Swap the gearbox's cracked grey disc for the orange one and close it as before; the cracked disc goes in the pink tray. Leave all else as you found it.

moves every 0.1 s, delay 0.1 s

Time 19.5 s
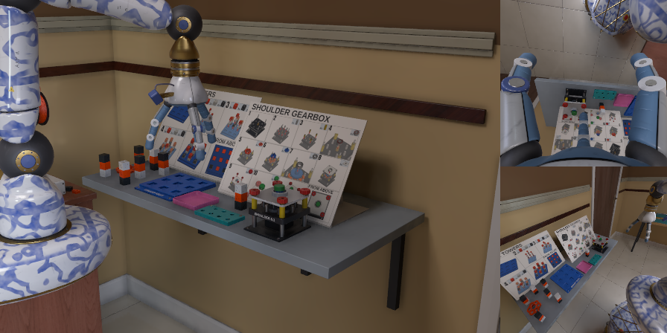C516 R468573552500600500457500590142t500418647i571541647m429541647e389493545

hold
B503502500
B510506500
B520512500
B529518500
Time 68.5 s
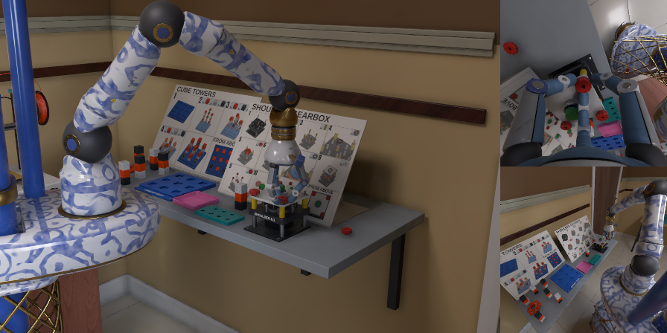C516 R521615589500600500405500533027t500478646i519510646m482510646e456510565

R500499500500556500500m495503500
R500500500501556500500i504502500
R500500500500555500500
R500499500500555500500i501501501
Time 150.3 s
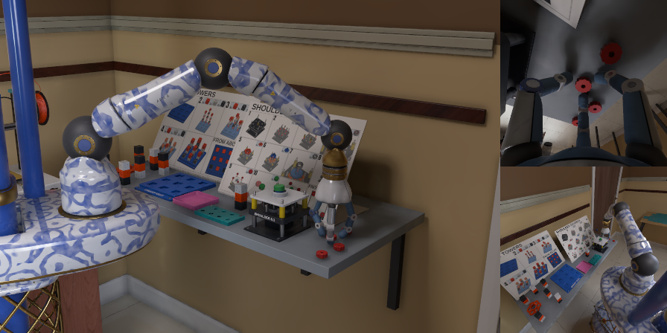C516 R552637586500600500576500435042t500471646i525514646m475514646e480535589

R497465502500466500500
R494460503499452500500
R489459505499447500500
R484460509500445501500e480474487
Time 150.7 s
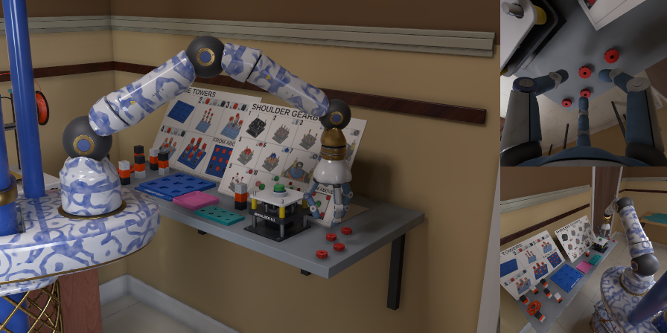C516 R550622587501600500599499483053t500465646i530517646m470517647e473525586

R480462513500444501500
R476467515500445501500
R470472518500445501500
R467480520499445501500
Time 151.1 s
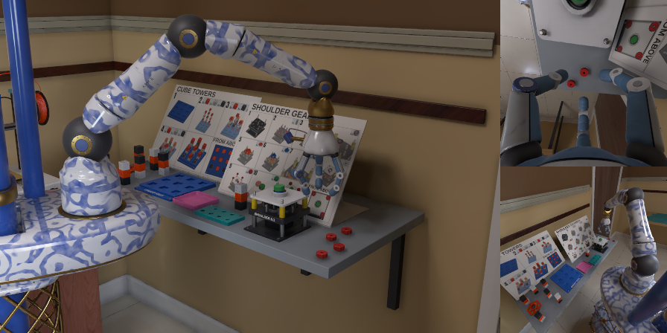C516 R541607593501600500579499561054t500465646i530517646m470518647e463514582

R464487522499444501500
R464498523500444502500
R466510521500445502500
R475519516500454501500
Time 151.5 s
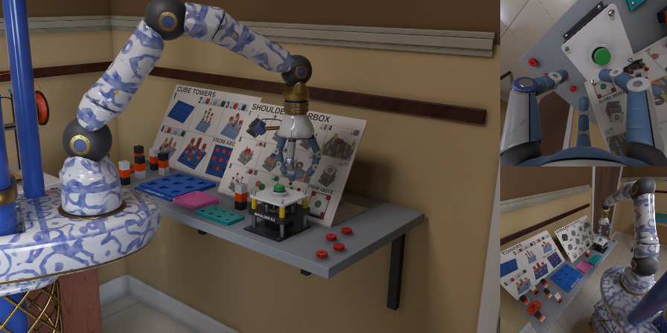C516 R525603602501600500508500600054t500465646i530517646m470518647e453506580

R487523508500469501500
R496523503500484501500m501500500
R499520501500494500500t500503500i495497499m505497499
R500515500t500501500i498499500m502499500
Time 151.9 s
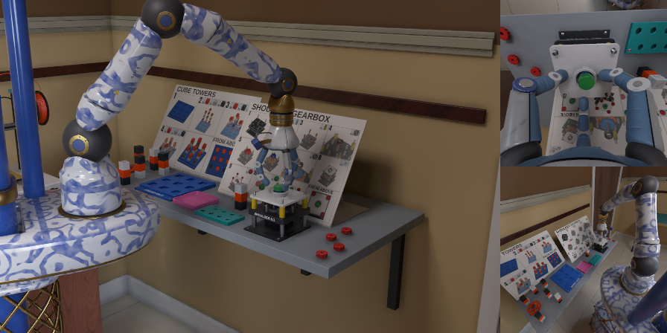C516 R520613605500600500469500595054t500465646i530517646m470518647e455508579

R500509499t500506500i494497500m506496500
R500505500t500510501i492496501m508495501
Rt500503500i496498499m504497499
Rt500507498i490495497m510494497
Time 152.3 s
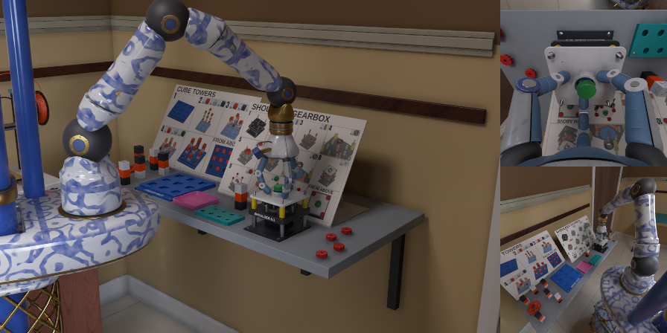C516 R520616605500600500468500595040t500473647i525514647m475514647e456509580

Rt500508496i487493494m514493494
hold
R500501499t500507497
Rm512494495
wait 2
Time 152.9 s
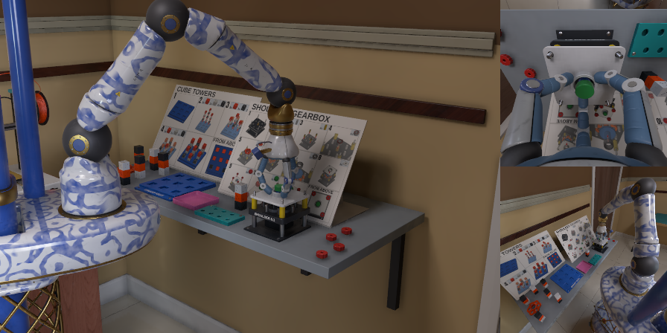C516 R520616605500600500468500595036t500474645i524513645m477512646e456509579

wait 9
R500500499
R500499499
R500495499
R500490499
R500485499
R500483500
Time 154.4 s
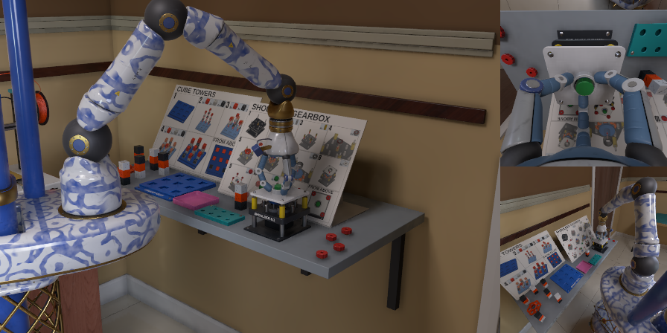C516 R520612605500600500468500595036t500474645i524513645m477513646e455508579

R500484500
R500488500
R500492500
R500495500
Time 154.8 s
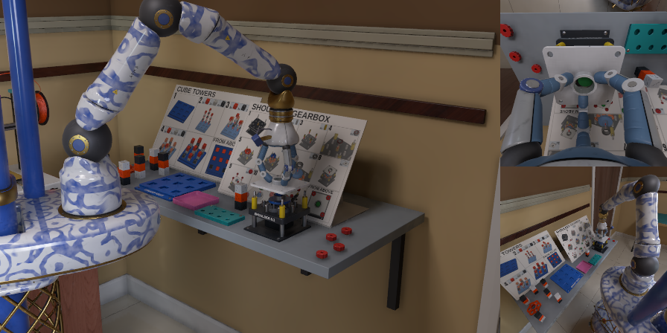C516 R520607605501600500468501595036t500474645i524513645m477512646e453506579

hold
hold
hold
R493493507
R485487516
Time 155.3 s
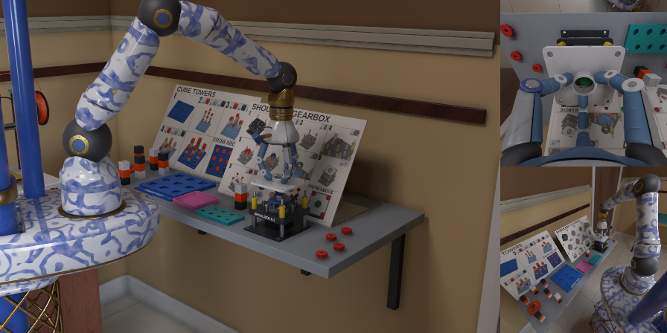C516 R520607605500600500468500595036t500474645i524513645m477512646e451505580

R475489527
R469495535
R465500539t500506498i487495495
R464502539
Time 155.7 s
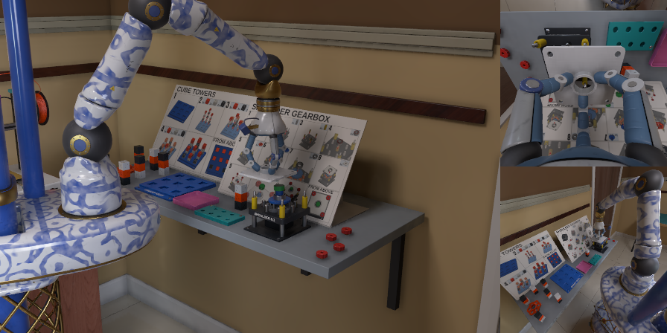C516 R509603617501600499468501595036t500474645i524513645m477512646e444501584

R464505539501500501500
R464506539
R465508539
R465508539
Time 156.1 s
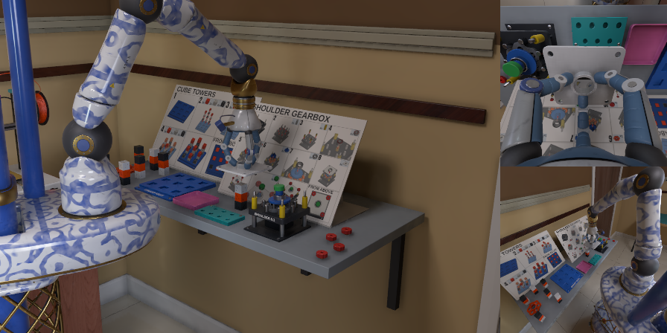C516 R493605634501600500469500595036t500474645i523513645m477512646e439500590

R465510539
R465510538
R465511538
R465512538m513495495
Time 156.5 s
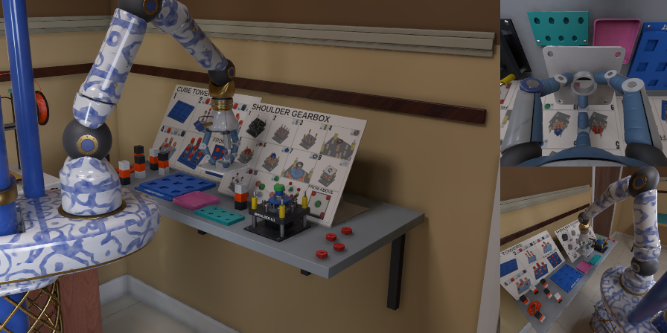C516 R477610650500600500469501595036t500474645i523513645m477512646e438500597

R466513538
R466513537
R466515537
R466516537
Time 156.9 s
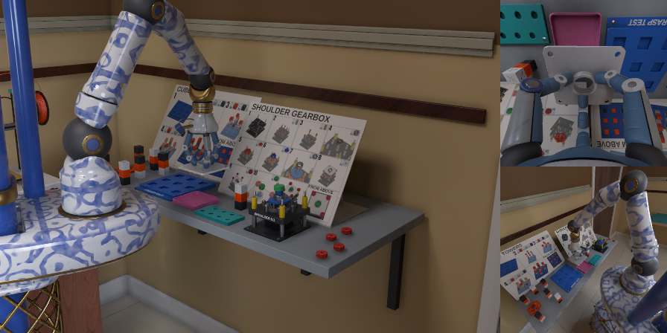C516 R462616666500600499468501595036t500474645i523513645m477512646e439504607

R467518537
R467520536
R470523532
R475525526
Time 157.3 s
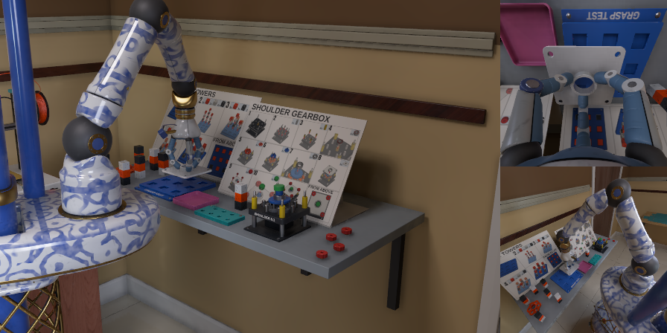C516 R448624681500600499468501595036t500474645i523513645m477512646e439510621

R486522515
R495517506
R499510501
R500506500t500504499i491495497m510496497
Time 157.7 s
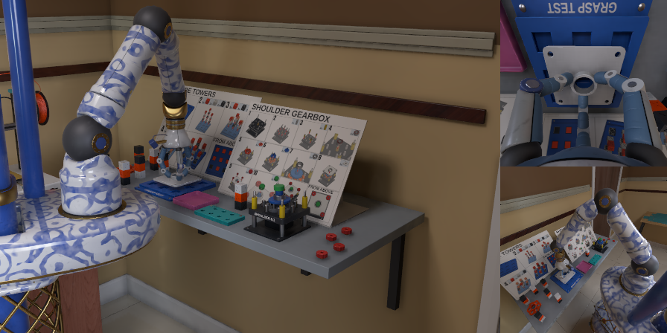C516 R442633687500600499468500595036t500474645i523513645m477512646e440515627

R500503499t500501500i497498499m503499499
R500501499t500499500i501500500m499500500
Rt500499500i501501500m499501500
Rt500498500i501501500m498501500
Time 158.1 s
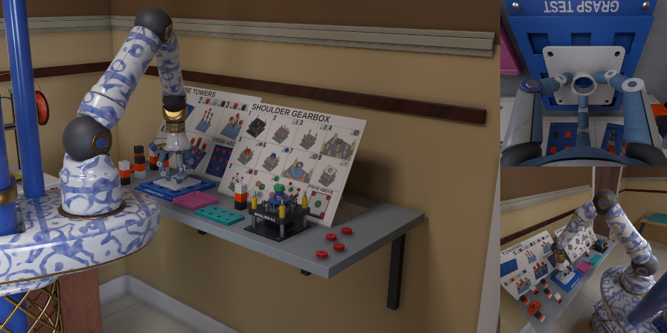C516 R442634687500600500468500595040t500472646i525514646m475513646e440515627

Rt500498500i502502500m498501500
Rt500495500i504503500m495503500
Rt500495500i505504500m494504500
Rt500496501i505504501m494505501
R500499500t500497501i505503501m495504501
R501491500i504503501m496504501
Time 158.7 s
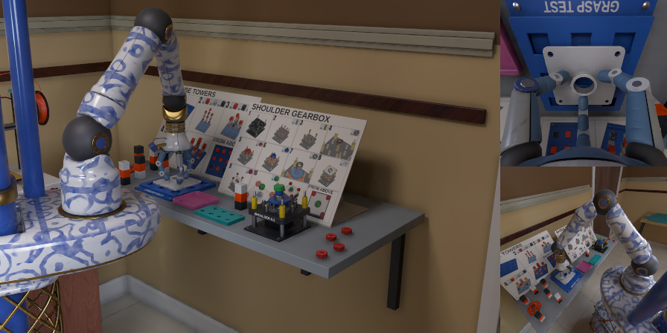C516 R442634687500600500468500595052t500466646i529517646m470517646e440515627

R503481497t500502500i500500501m501500500
R511475487t500503500i496498500m504498500
R521473476
R529476468t500502500i496498500m504497500
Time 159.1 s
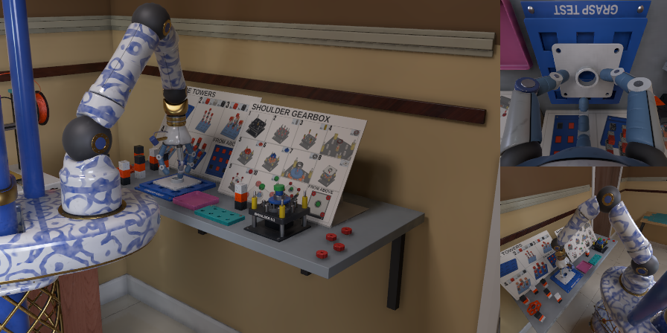C516 R446626683500600500468500595052t500468647i530517647m470518647e439509619

R533480464t500504499i496497499m504497499
R534484463t500501500i499499500m501499500
R535485462
R535487461
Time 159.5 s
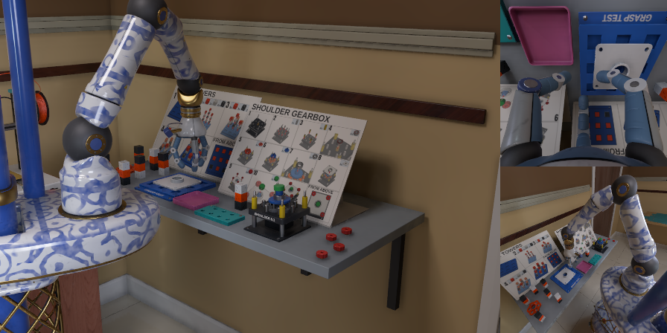C516 R460618668500600501468499595044t500470646i527515646m473515646e440503606

R535488461t500499500
R535489461
R535490461
R536490461
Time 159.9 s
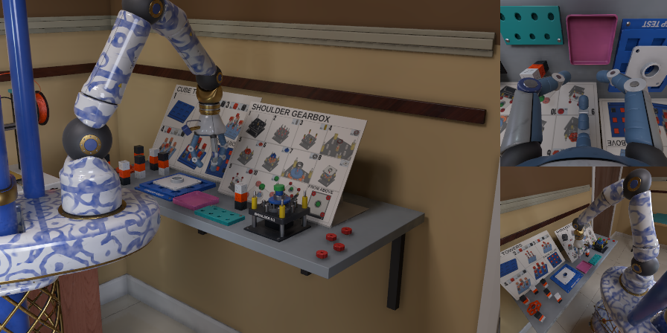C516 R475613652500600501468499595046t500469646i527515647m473516647e439501596

R536491462e505500481
R536492461
R536492461
R535492461
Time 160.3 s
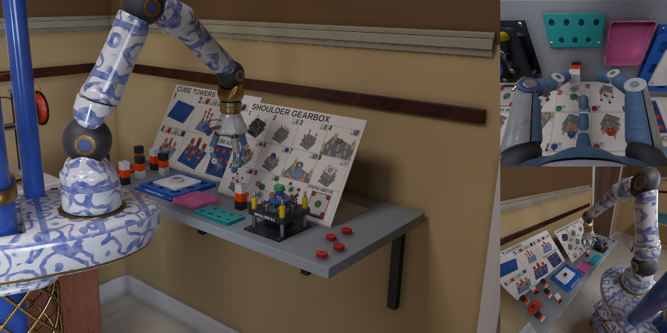C516 R491609636500600501468499595046t500469646i527515647m473516647e442501588

R535493461
R536495461
R536496460
R534497462
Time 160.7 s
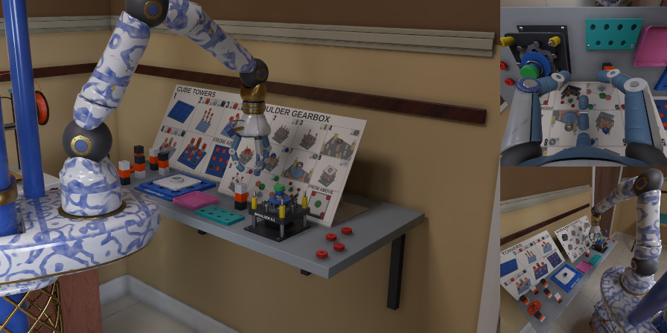C516 R507606619499600501468499595046t500469646i527515647m473516647e447503583

R531498466
R523500475
R515502484
R507503492
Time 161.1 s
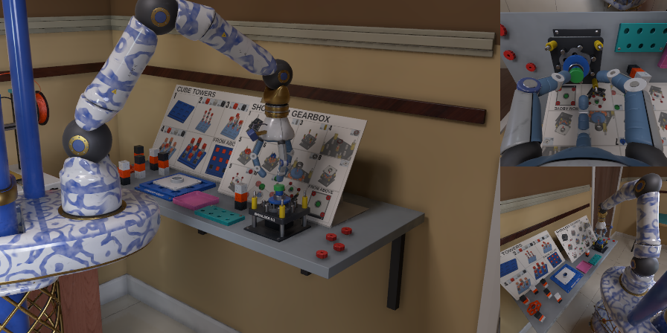C516 R519606607500600501468499595046t500469646i527515647m473516647e452506579

R503503496
R501502498
hold
hold
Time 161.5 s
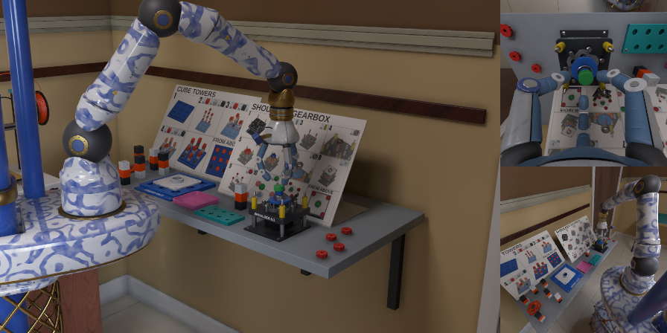C516 R520607605500600500468500595046t500469646i527515647m473516647e453506578

hold
R499508502
R499516503
R499521502
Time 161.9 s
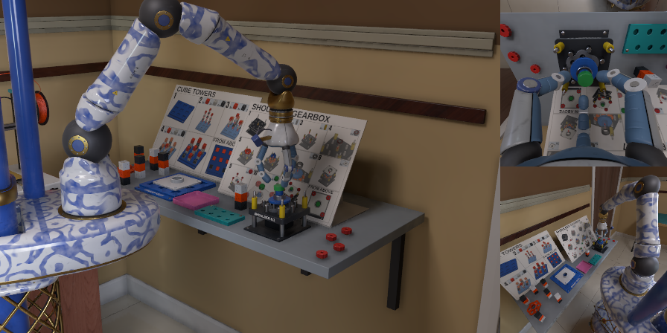C516 R520610605500600500468500595046t500469646i527515647m473516647e454507579

R500521501t500502500i498499500m502499500
R500516501i497498499m503498499
R499511500t500506498i492496497m508495497
R500506500t500504500i497498500m503498500
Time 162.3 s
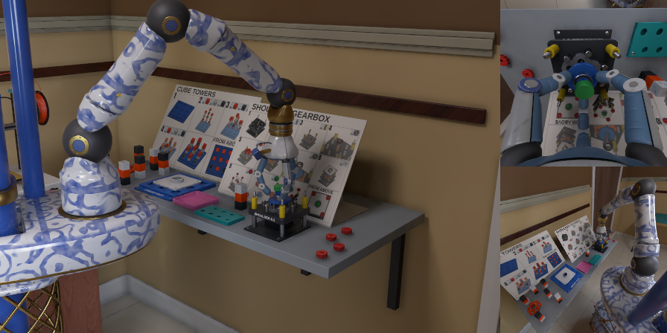C516 R520617606500600500468500595040t500472646i524514646m476514646e457509579

R500504500t500508501i494496501m506496501
Rt500500501i500500501m500500501
Rt500505498i493496497m507496497
Rt500509495i488493494m512493494
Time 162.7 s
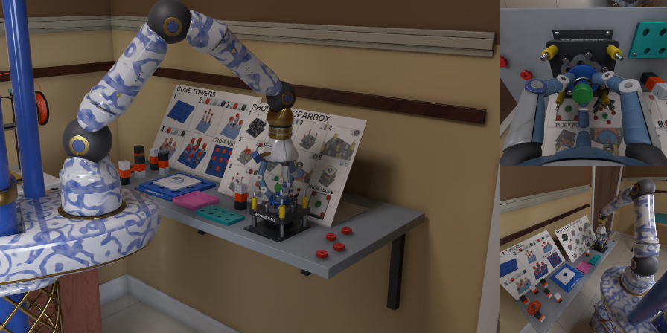C516 R520618606500600500468500595030t500476646i520511646m480511646e458510579

Rt500512496i486492494m514492494
hold
Ri488494495
R500498500
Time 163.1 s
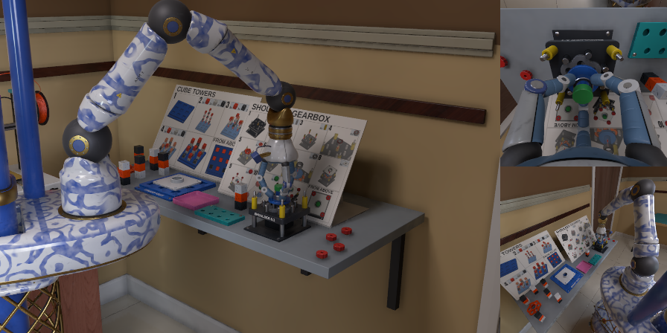C516 R520619606500600500468500595026t500478646i518510645m482510645e458510579

R500493500i488493495
R500489500
R500486500
R500484500
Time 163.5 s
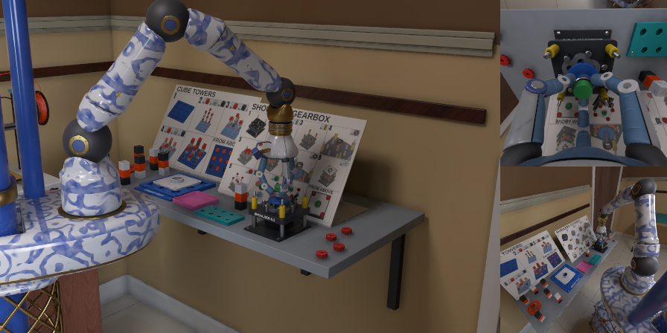C516 R520615606500600500468500595026t500478646i518510646m482510645e456508579

R499479500
R500475500
R500478500
R500484500
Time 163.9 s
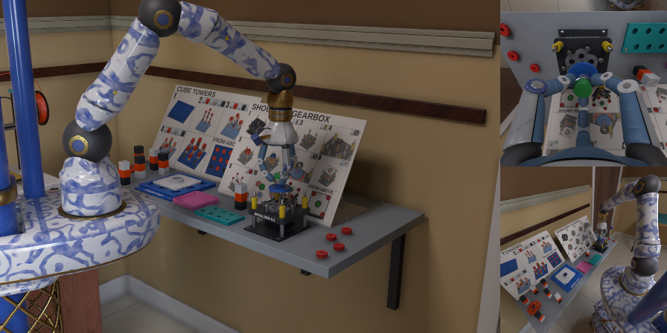C516 R520605606500600500468500595026t500478646i518510646m482510645e452506579

R500490500
R500495500
hold
R500499500
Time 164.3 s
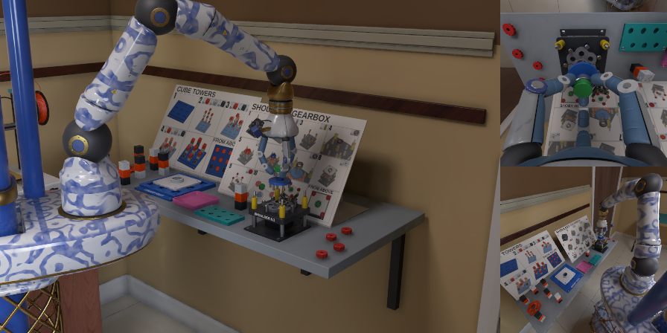C516 R520603606500600500468500595026t500478646i518510646m482510645e451505579

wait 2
R501487498
R504475494
R511471482
R520476471
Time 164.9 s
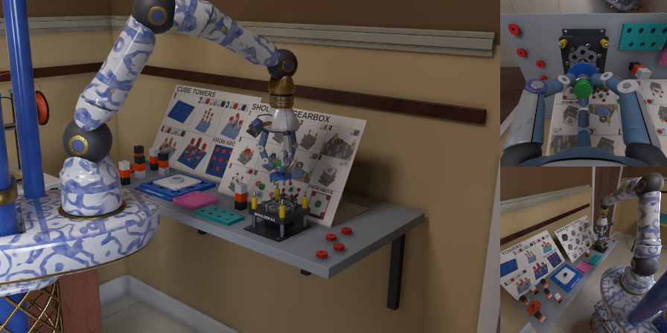C516 R521596604500600500468500595026t500478646i518510646m482510645e449504578

R525493463
R527510461
R525525464499500500500
R522534467
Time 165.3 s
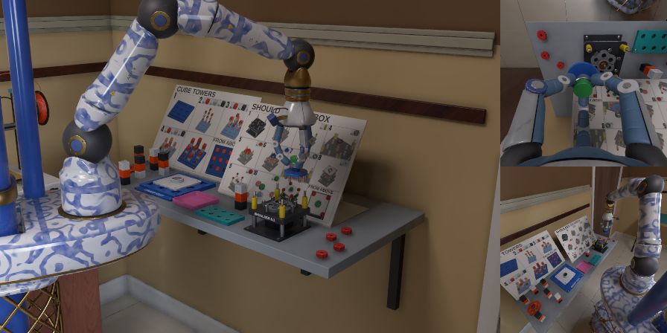C516 R532595589500600501468499595026t500478646i518510646m482510645e457510572

R518541473
R514545479
R510549484
R507548490
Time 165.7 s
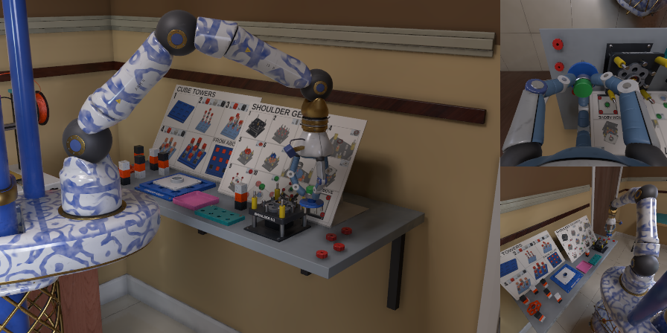C516 R539613578499600500468500595026t500478646i518510646m482510645e467519568

R503539495
R501530498
R500521500
R500515501
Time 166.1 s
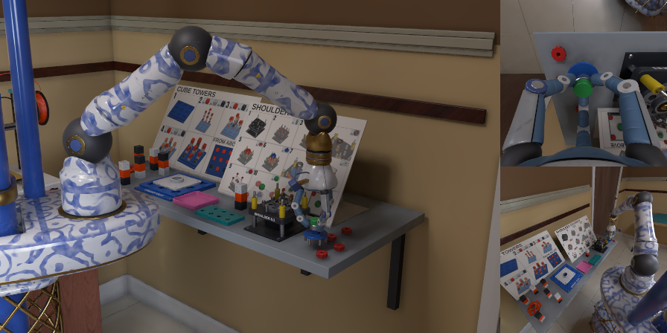C516 R541629576499600500468500595026t500478646i518510646m482510645e472525567

R499509501
R500506500t500507497i491494495m509495496
R500503500t500502499i497498499m503498499
R500502500t500499500i501500500m499500500
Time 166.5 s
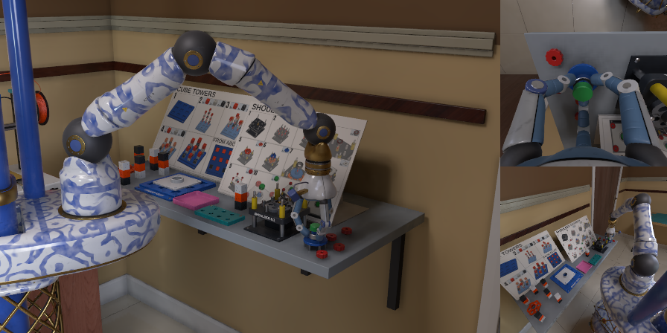C516 R541633576500600500468500595026t500478646i518510646m482510645e473526567

Rt500499500i501501500m499501500
Rt500498500i501501500m498501500
Rt500498500i502501500m498501500
Rt500494500i505503500m495503500
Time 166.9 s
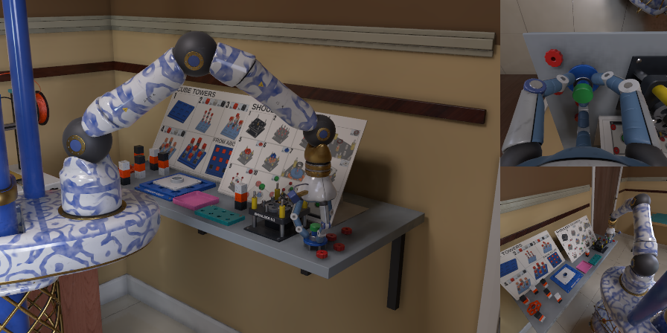C516 R541633576500600500468500595031t500476646i520511646m480512646e473526567

Rt500494500i506504500m495503500
hold
Rm497502500
R500497500i502501500
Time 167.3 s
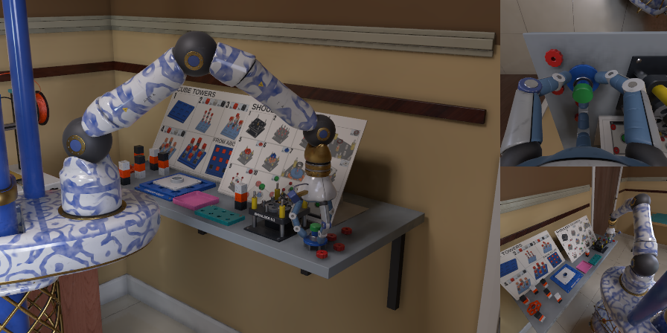C516 R541633576500600500468500595043t500470646i525515646m475514646e473526567

R500488500m499501500
R500477500t500498501i503501501m498502501
R499465501
R497457505t500498500
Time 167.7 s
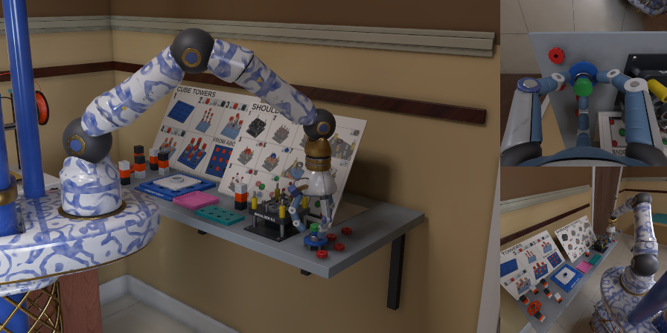C516 R541626576500600500468500595046t500469647i527516646m473516646e469522567

R490456515m499500500
R482462525m499500500
R477470534
R474478540
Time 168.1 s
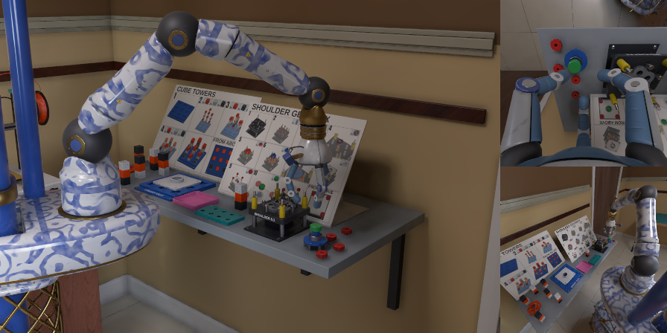C516 R535609583501600499469501595049t500467647i529516647m472516647e460512572

R472488542
R473499540
R478515532
R486526522
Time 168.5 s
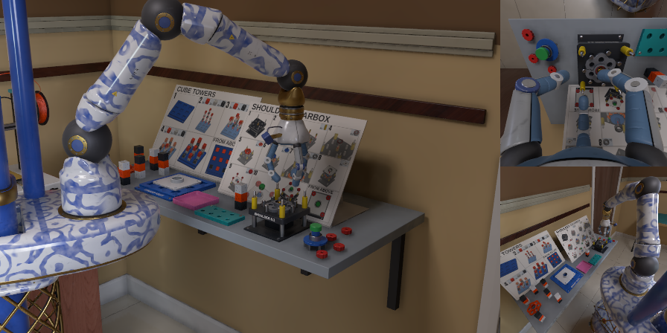C516 R524606600501600499468501595049t500467646i529516647m472516647e454507578

R493525511
R498518504t500503500i497499500m503498500
R500510500t500503499i494497498m505497498
R500506499t500501500i498499500m501500500
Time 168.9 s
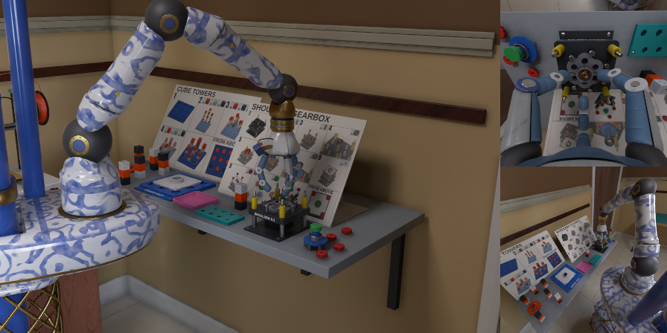C516 R521615605500600499468501595047t500468646i528516647m473516647e457509579

Rt500501500i498499499m502499500
Rt500505499i494497498m506497499
Rt500499500i499500500m499500500
Rt500500501i501501501m499500501
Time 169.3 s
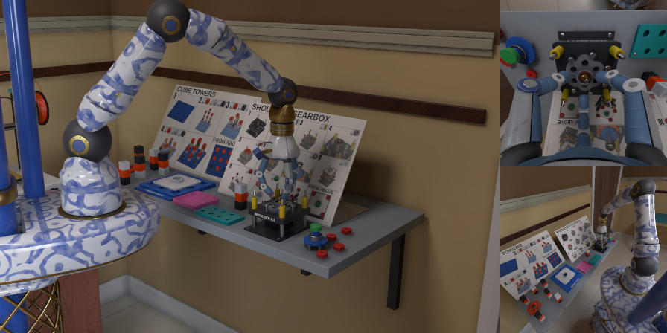C516 R521616604500600500468500595038t500472646i523513645m477514646e457509579

R500502501t500498501
R500508502
R500514502
R500514501
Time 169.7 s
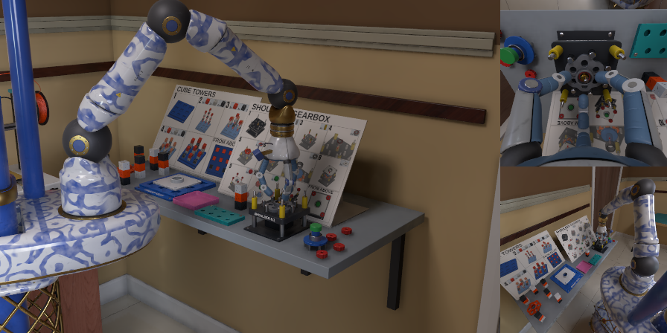C516 R521618605500600500469500595043t500470647i525515647m474515647e458510580

R499511500t500504500i496498500m505498500
R500506500t500505500i495497500m506497500
R500504500t500505500
Rt500505500i495497500m505497500
